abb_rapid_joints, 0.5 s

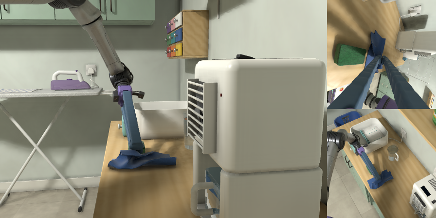R joints 40 74 70 -39 83 -117, 337 -593 64, -83 -11 -55, -54 -9 84, 0. Torso joints 205. Camera -682 -554 357, 98 -13 -16, -14 -99 -1
MoveAbsJ [40.2,74.2,70.5,-38.7,83.0,-116.7], vmax, fine, tool0;
g_MoveTo 0.0;
Set_torso [204.9];

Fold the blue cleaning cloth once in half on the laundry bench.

MoveAbsJ [43.7,76.2,63.1,-34.9,88.9,-117.8], vmax, fine, tool0;
